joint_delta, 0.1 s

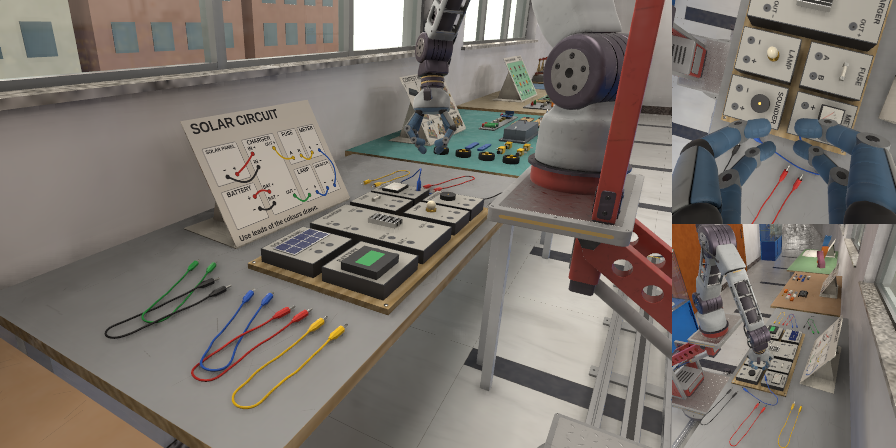R joints 32 33 119 13 45 -58, 604 -186 161, -14 27 -95, 96 27 -6, 22, tips 18 -20 130, 18 18 128, -18 18 147, -18 -18 146. Torso joints 498. Base. Camera 128 991 451, 51 -78 -37, -84 -54 -1

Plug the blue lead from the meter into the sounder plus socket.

R524542447494586425501t500499500i500499500m500500500r500500500
